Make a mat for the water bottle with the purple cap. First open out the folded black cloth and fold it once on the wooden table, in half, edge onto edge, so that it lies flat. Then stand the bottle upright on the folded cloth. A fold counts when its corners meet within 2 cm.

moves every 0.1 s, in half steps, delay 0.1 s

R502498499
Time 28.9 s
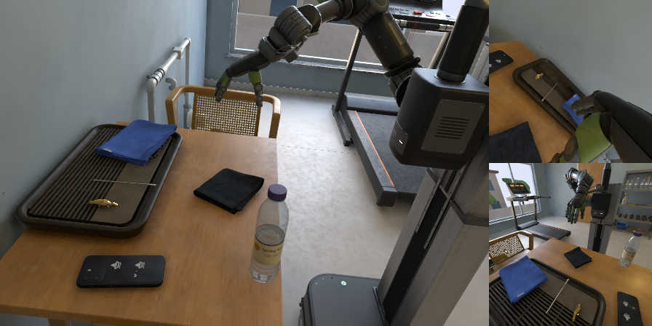C532 R503582465500600500400500506084t516498613i525600610m507602614r489602610l471598591e586528518

hold
Rr499492502l500498501
Rr498467499l501481506
Ri501500500r499447479l502457498
Rr500455457l503450477
Rr501478457l503467463
Rr501497473l501489469
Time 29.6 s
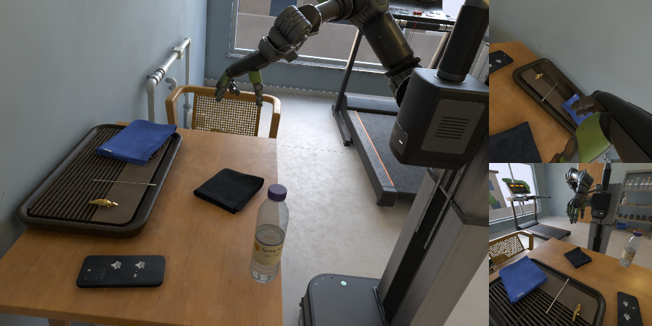C532 R503582465500600500400500507084t516498613i526600610m507602614r487549591l473555589e586528518

Rl500500485
hold
R501500497r500500499
R498504497501498502500r500500499
R492510498502498503500
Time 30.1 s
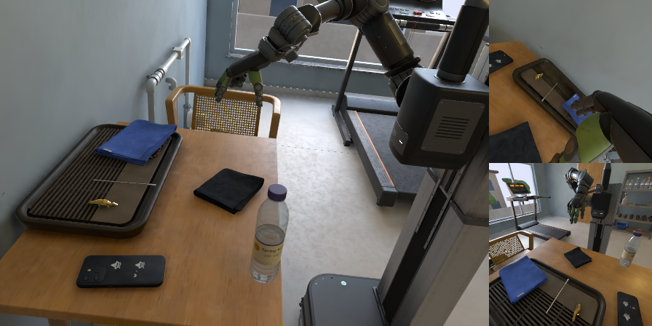C532 R503583465500600500400500506084t516498613i526600610m507602614r488546564l474544559e586528518

R485520498504496507500e488512503
R479528497504492509500e482518505
R474536493505490511500e478524507
R472542490504486514500e476526503
R470550483505482516500e473532506
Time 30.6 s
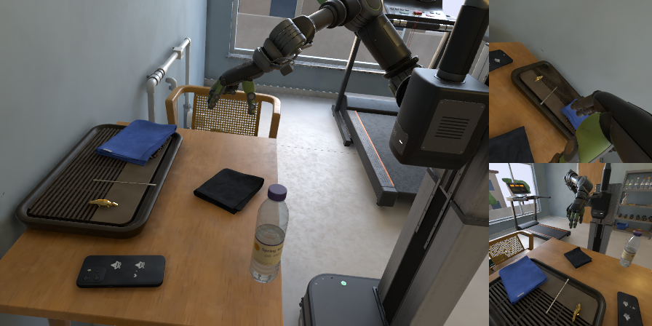C532 R498589464493600503400493500084t516498613i526600610m507602614r488546564l474544558e583531518

R472560478505478518500e471538507
R473566472505476518500e468544506
R479570464503470519500e469548508
R486568456500466519500e470550509
R493564452497464521500e474552512
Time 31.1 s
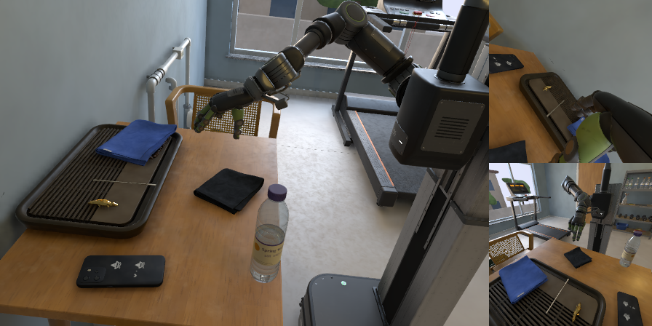C532 R490605458478597503404479479084t516498613i526600610m507602614r488546564l474544558e575540519

R496552450493464523500
R500538448490462525500
R503520448487462525500e490538514
R506506451484460522500e494534516
R511494455482460516500e498526515
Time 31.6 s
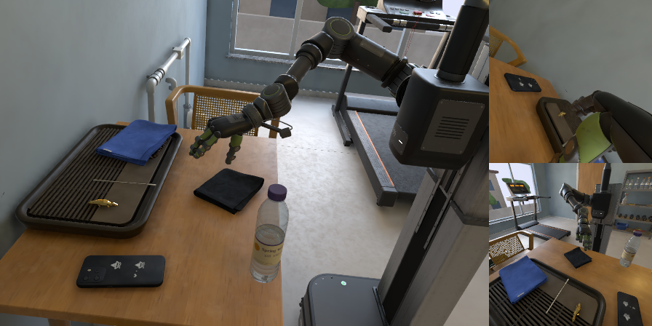C532 R489614445461591487421460453084t516498613i526600610m507602614r488546564l474544558e570552521

R517488460481462512500e500526519
R523486469482462505500e503522519
R528494480487464499500e505516518
R532506494495466492500e506512517
R535520506503470486500
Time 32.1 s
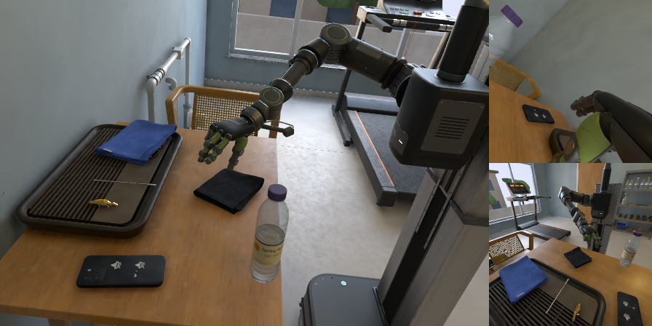C532 R494613437465586463441449437084t516498613i526600610m507602614r488546564l474544558e570557525

R534530519511474484500
R531538530517480482500e505514516
R525542539521486482500e504514514
R519546547525494479500e506510513
R513544553526498481500e504508509
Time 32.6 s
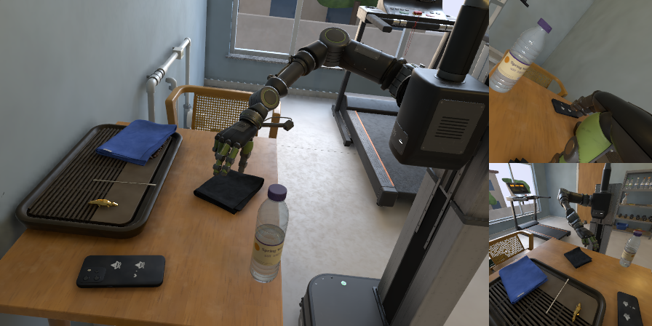C532 R502622444485594469447466422084t516498613i526600610m507602614r488546564l474544558e571560529

R510540556528502484500e503508508
R506536553527504487500e503508508
R504530550524506489500e504502507
R502524544521506491500e503502505
R499518536517506494500e502502503
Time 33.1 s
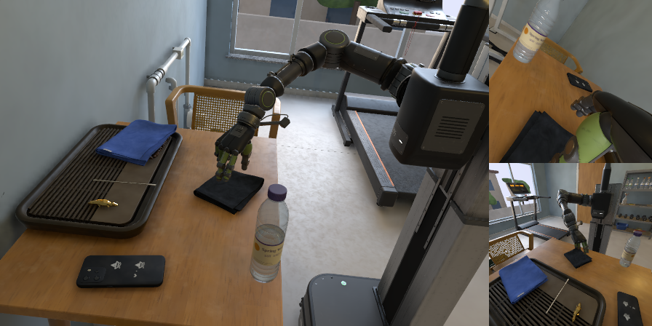C532 R504632458496599490442490419084t516498613i526600610m507602614r488546564l474544558e572562532

R500512526514506496500e502502503
R501506516508504497500
R502502506
R500500500
hold
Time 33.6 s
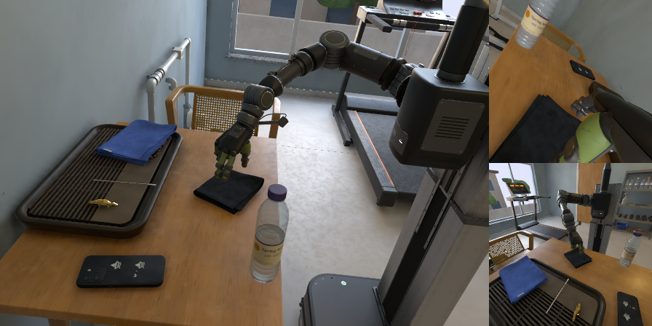C532 R503634464499600498439498420084t516498613i526600610m507602614r488546564l474544558e573563533

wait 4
R503498498
hold
R503496498
hold
hold
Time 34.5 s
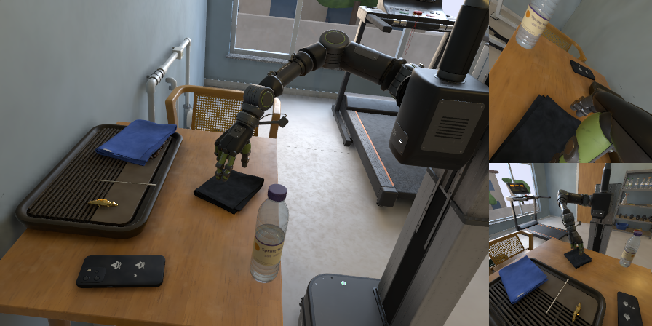C532 R504634463499600498440498420084t516498613i526600610m507602614r488546564l474544558e573562532

R499512498t500501500i500499500m500499500
R494524499t500505500i500496501m500495500
R492534498
R493530500t500505500m500495500
R496520500
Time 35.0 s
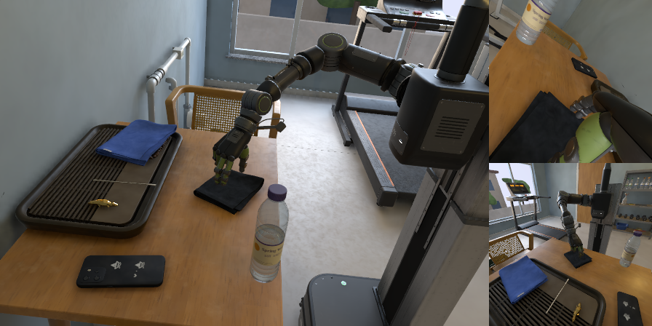C532 R502639463499600498440498420079t516503613i526597611m506598614r488546564l474544558e572564531

hold
Ri500504499
Rt500507500i499500500m500496500r500500499l500500499
Rt499500500i500501500m501500500r499500500
R501500497t500499500i500497501m500501500r500500501
R501502497m500502500r500500501
R502506499i500497501
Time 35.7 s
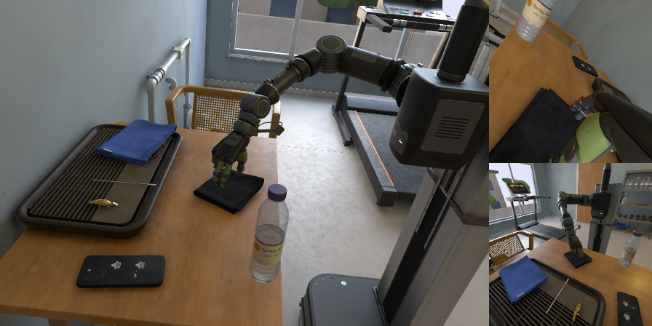C532 R502641464499600498440498420074t516506614i526598610m507595614r488546563l474544558e571566531

R502506499
R502506499
R502506499
R502506499
R502506499
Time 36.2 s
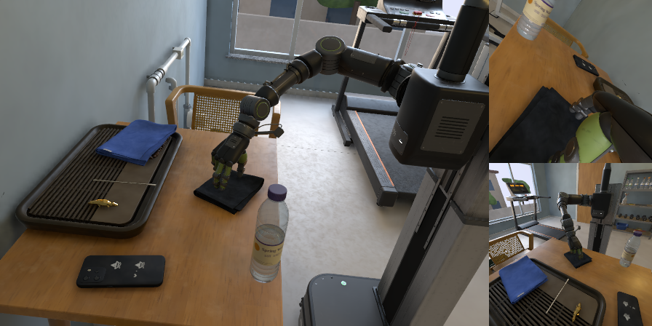C532 R502643464499600498440498420074t516505614i526595611m507596614r488546564l474544558e571567530

R501506497
R501506497
R502506499
R502506499
R503506498
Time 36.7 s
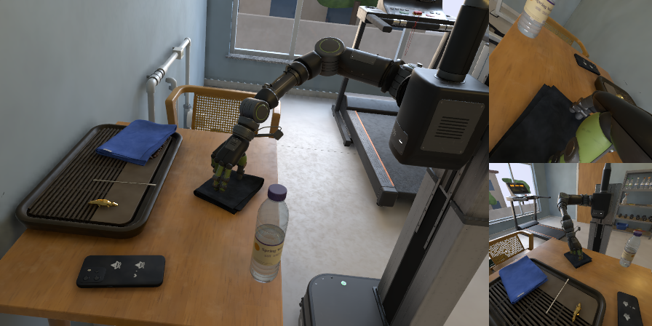C532 R502644463499600498440498420074t516505614i526595611m507596614r488546564l474544558e571568530

R503506498
R502506499
R502506499
R501506497
R502508499
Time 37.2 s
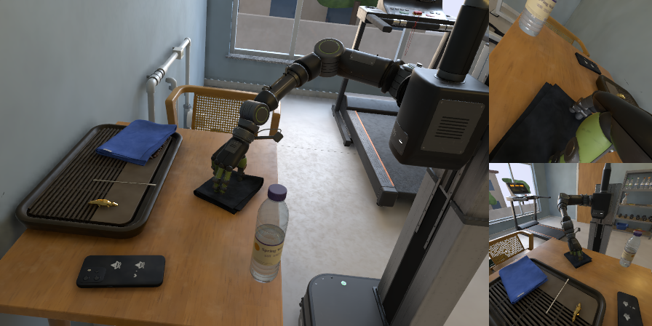C532 R502646463499600498440498420074t516505614i526595611m507596614r488546564l474544558e570569530

R502508499
R502498499
hold
hold
Rt500499500
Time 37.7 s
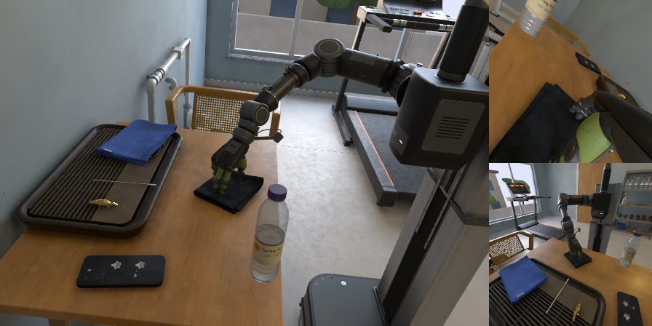C532 R502646463499600498440498420074t516505613i526595611m507596614r488546564l474544558e570568530

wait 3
R505500497500496500500
R508500495500492500500m501500500
R511500491500484500500
R516500488500476500500
R519502485500470500500
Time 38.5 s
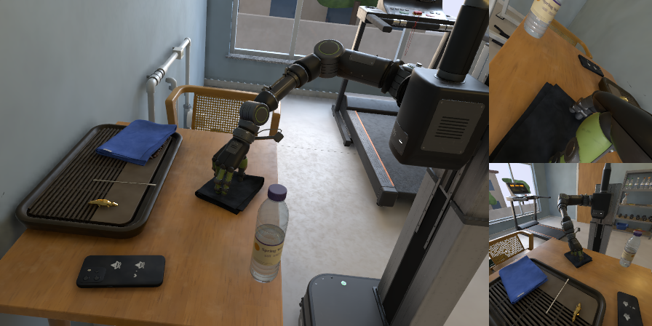C532 R503646463499600498444498417075t516504613i526595611m507596614r488546564l474544558e570570530

R522500483500468500500t501500499
R524500482500468500500
R524500482500468500500
R522500483500468500500
R519500485500472500500t501501501m499500500
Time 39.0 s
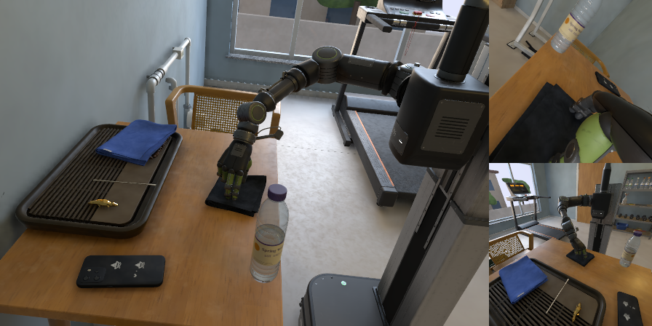C532 R508646459499600498467498406075t516504612i526595611m507596614r488546564l474544558e570574530

R514500489500480500500
R511500491500486500500
Rm500501500
R502500496
hold
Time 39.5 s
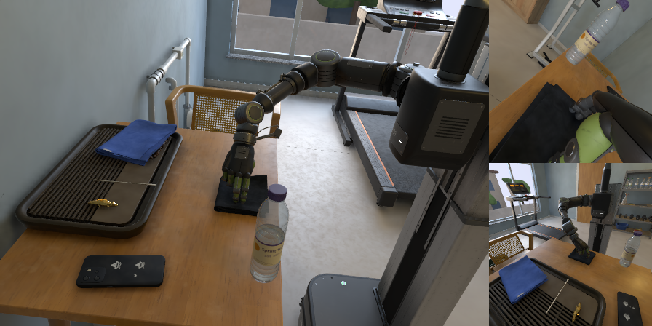C532 R511646457500600498483498401075t516504613i526595611m506595614r488546564l474544558e569576528

hold
R506486501t500506500i500495501m501495500
R509468506t500512500i500490502m500489500
R515450516500496500500t500512500i500490502m500488500
R524442527500492500500t500511500i500491501m500490500
R535448544500486500500t500503500i500496501m500495500e534482545
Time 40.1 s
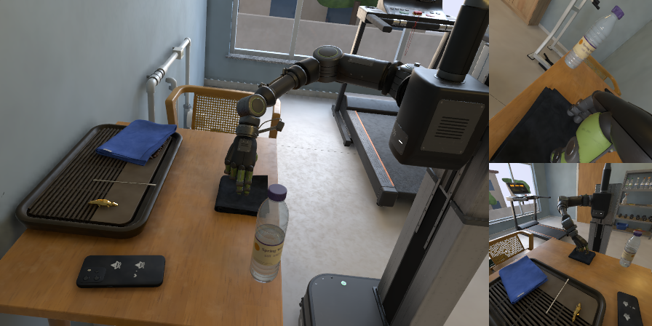C532 R513640459500600498485498401055t516514613i526586613m507585614r488546564l474544558e571573531

R543462556500482500500t500502500i500497500m500497500e537492547
R539476553502482499500t500502500e531498537
R528484539502486499500e524502527
R515492519e513500513
R506498506499496498500i500501500
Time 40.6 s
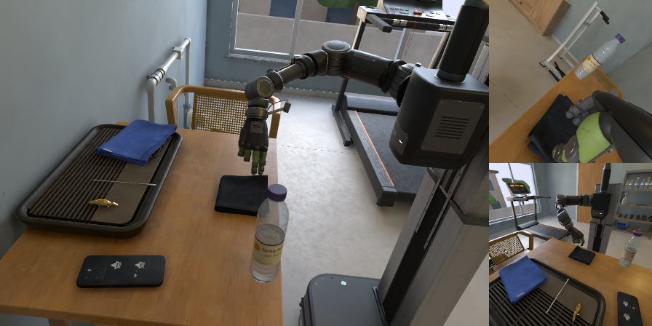C532 R521633471499600498497498400046t516519613i526581613m507581614r488546564l474544558e578571540

R502500499
Rt500506499i500502500m500497499r500500499
Rt501520495i499495500m500490498r500500498l500500499
Rt500499500i500499500m500501500r500500499l500500501
R503500498t500494501
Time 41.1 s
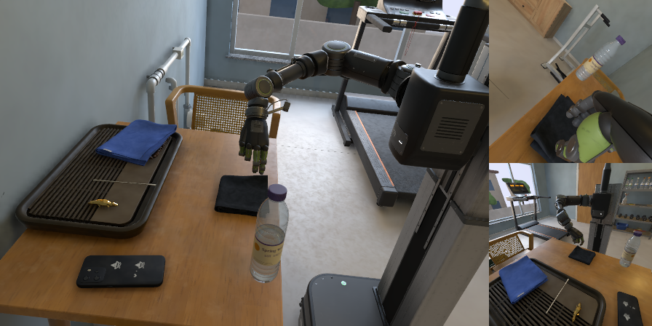C532 R521633471500600497498497400032t517529611i525580614m507575613r488546563l474544557e579571541

R512510500503502501500i500501500r500500501
R521522503m500502500
R525534505
R520540506500502500500
R513540501
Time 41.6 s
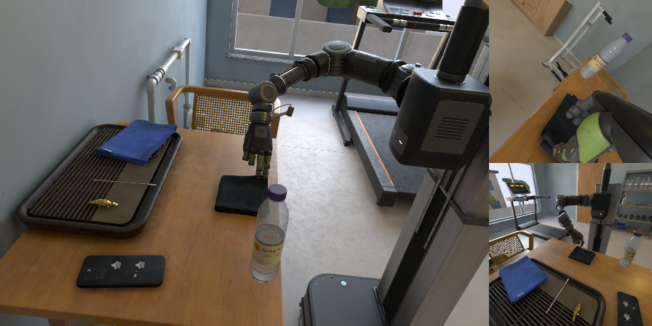C532 R525638472500600499497499400045t516520613i525581614m507581614r488546564l474544558e580572543

R506534498
R501526497
R501518497
R502510499
hold
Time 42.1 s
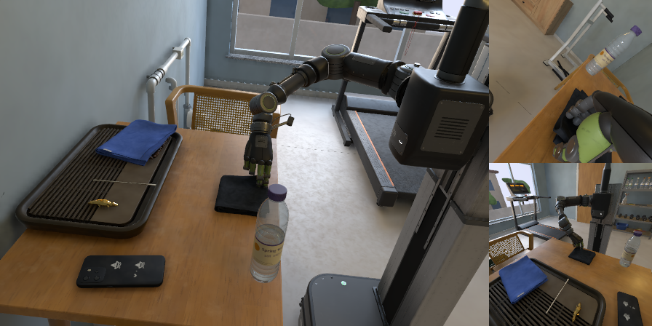C532 R525645473500600499497499400045t516520613i525581614m507581614r488546564l474544558e580574542

hold
R501498497
hold
Rt500506500m500496500
hold
Rm500495500
Rt500504500m500496500
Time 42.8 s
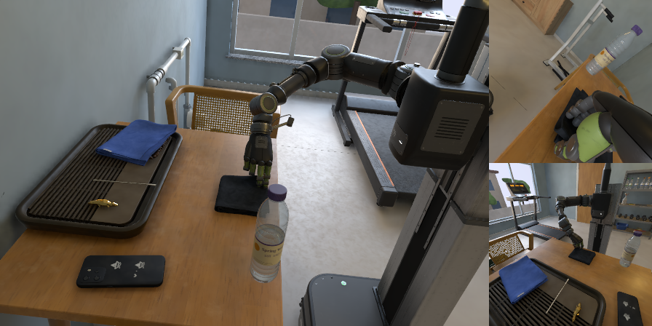C532 R525645473500600498497499400039t516524613i525581614m507578614r488546564l474544558e580575542

Rt500504500m500496500
Rt500504500i500503500m500496500
Rt500504500i500505500m500496500
Rt500504500m500496500
Rt500504500m500496500
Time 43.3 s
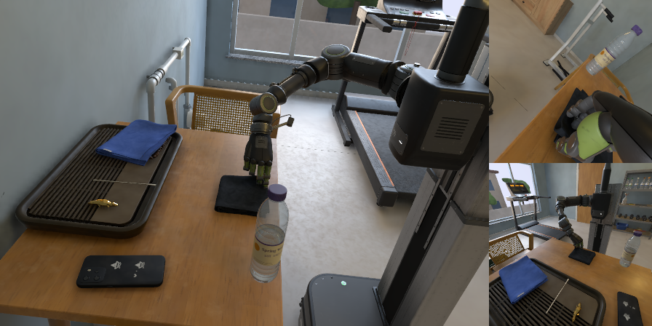C532 R525645473500600498497498400032t516530613i525584613m507572614r488546564l474544558e580575542

Rt500504500m500496500
Rt500504500m500496500
Rt500504500m500496500
Rt500504500m500496500
Rt500504500m500496500
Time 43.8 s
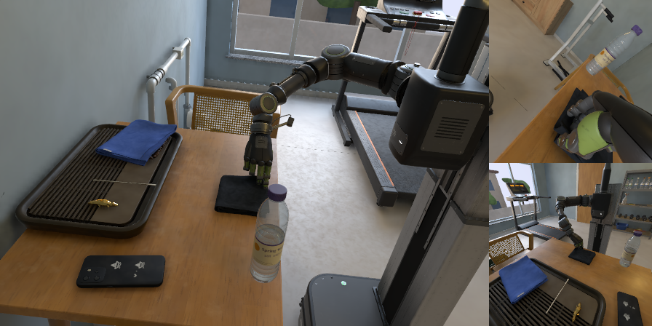C532 R525645473500600498497499400024t517535613i525585613m507566614r488546564l474544558e580575542

Rt500505500m500496500
Rt500506500m500495500
Rm500495500
Rt500505499m500495500
Rt500506499m500495500
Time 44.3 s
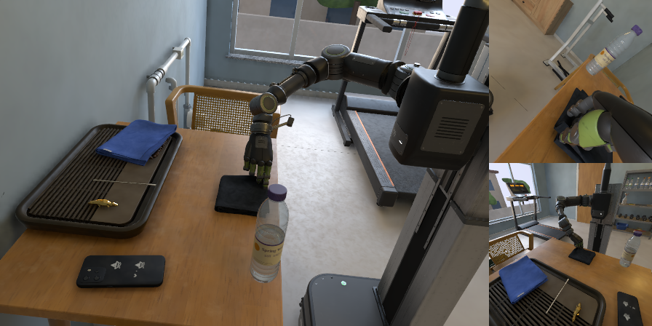C532 R525645473500600498497499400015t516541614i525585613m507560615r488546564l474544558e580575542

Rt500507498m500494499
Rm500493499
Rt500502500m500496499
Rt502517493i500493500m499490495r500500499l500500499
Rt505533484i499485501m498484491r500500497l501500498
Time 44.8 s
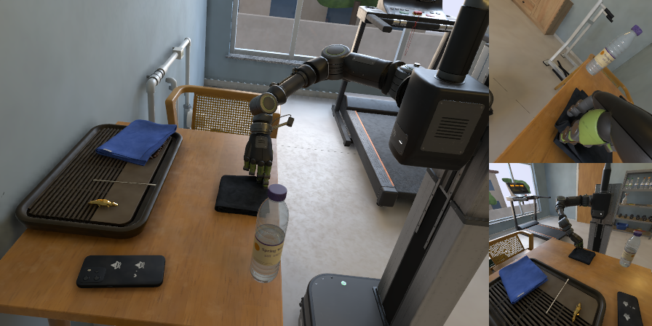C532 R525645473500600498497498400013t516542614i525585613m507557616r488546564l474544558e580575542

Rt507542474i499480499m497478487
Rl501500498
Ri500490499m497475487r500500498l500500498
Rm497475486r500500498l500500498
R500498496500504500500t507535476i499493499m497474486r500500498l500500498
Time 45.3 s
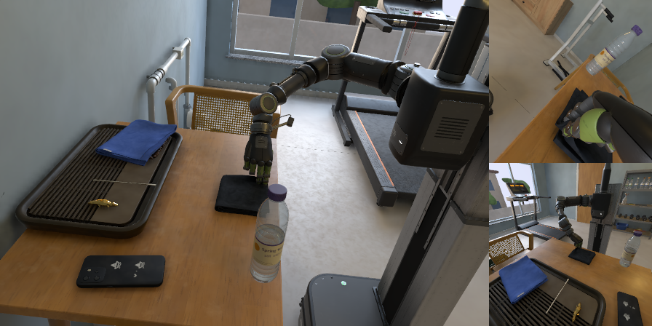C532 R525645473500600498497498400000t517550611i525568614m507559616r488546560l475544555e580575542

R497494492500508500500t507536475i499492498m496473485r500500498l500500498
R491488487501516502500r500500498
R485480481503524501500r500500498l500500498
R481476474503530501500r500500498
R480474472502532499500i499493499r500501498
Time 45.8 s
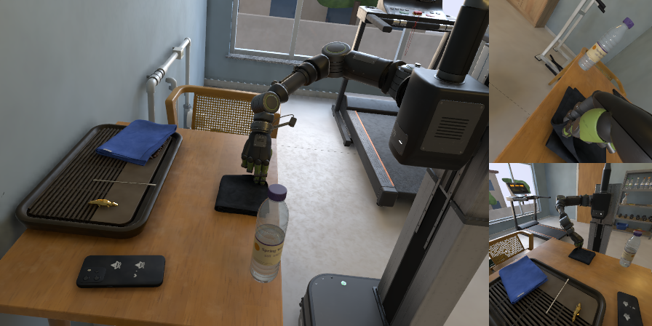C532 R524643471500600499487499401000t518550611i525567613m507559616r488546557l474544553e580573542

R482478476500528500500l500501499e493486493
R486482483500522500500
R492490488501514502500r500501499
Rl500501499
hold
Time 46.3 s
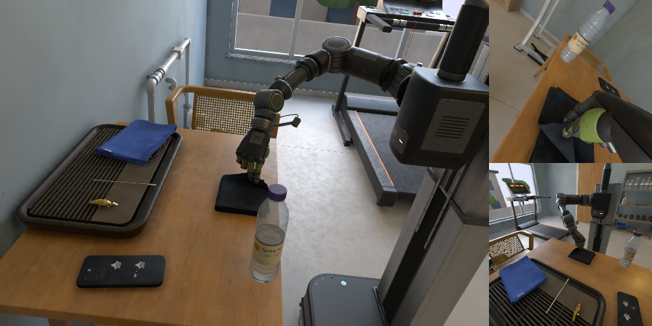C532 R520639466500600500466500406000t518550611i525567613m507558616r488547555l474545551e578568540

R502498499
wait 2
R496498493500506500500
R489496486500514500500
R480494477500526500500
R473490470500534500500
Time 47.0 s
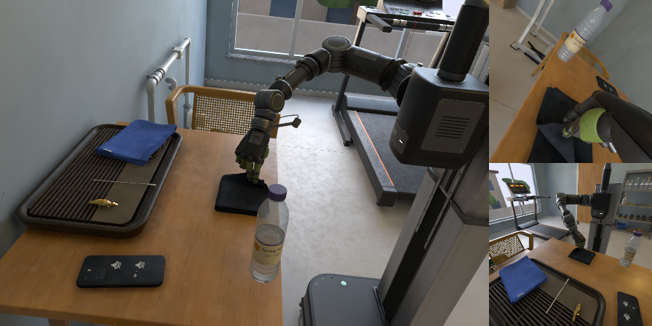C532 R519638465500600500463500407000t518550611i525567613m507558616r488548555l474546551e578567540

R467490464500540500500
R465490463500540500500
R463492469500542500500
R459492474500542500500e478468450
R455494479501542502500e478474447
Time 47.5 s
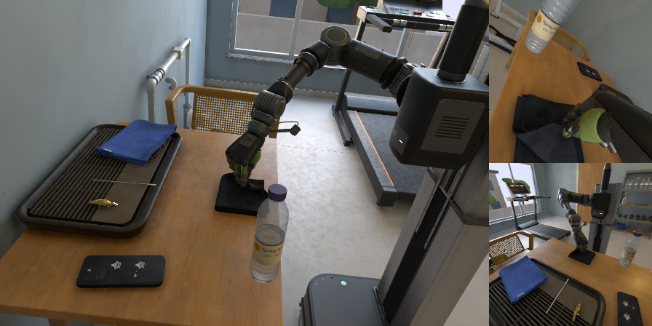C532 R511637457501600500435500424000t517550611i525567613m507558616r488548555l474546551e572559530

R453498483501542502500e478484447
R451498484501542502500e480486446
R453498485500542500500
R450498489500542500500
R451498494500542500500
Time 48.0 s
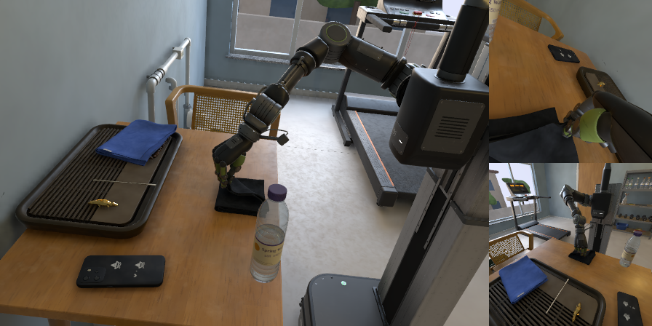C532 R499636453501600500412501452000t517550611i525567613m507559617r488548555l474546551e567555517

R448498500501542502500
R448498507501542502500
R446500516499540503500
R446502523498540501500
R445504533499540503500
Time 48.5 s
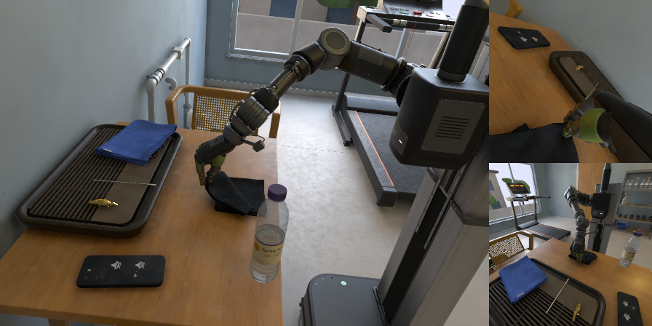C532 R487636453501600500402501482000t517550611i525567613m507559617r488548555l474546551e564557506

R446506542500540504500
R452510552502536511500
R460514559501530516500e497520495
R470522564501524523500e499514510
R480526565500520526500
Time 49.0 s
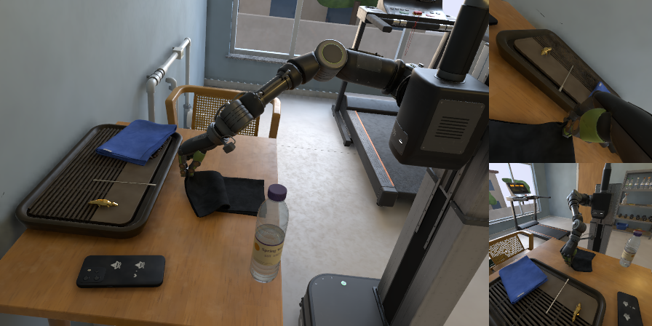C532 R473639464495600500401495516000t517550611i525567613m507559617r488548555l474546551e562563500

R491526553500514522500
R495518537500508514500
R500510519500504507500
R502504506
R502500499501502502500
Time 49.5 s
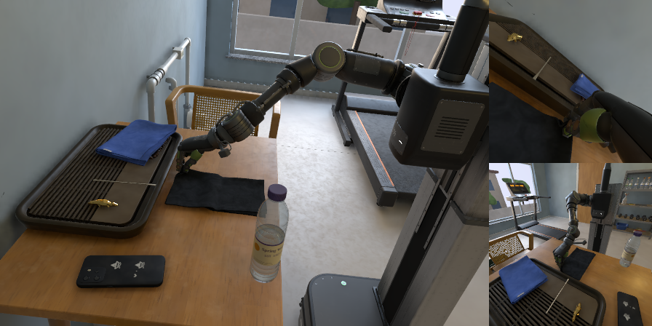C532 R469644476480598501406481527000t517550611i525567613m507559617r488548555l474546551e562565502

hold
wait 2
Rt506532479i499494499m497476487r500500501l500500501
Rt502515491i500497499m499489493r500499503l501498502
R502498499t499490501i501501500m500505497r500499507l501498504
Rt499481502i501502500m500512499r500499504l500499506
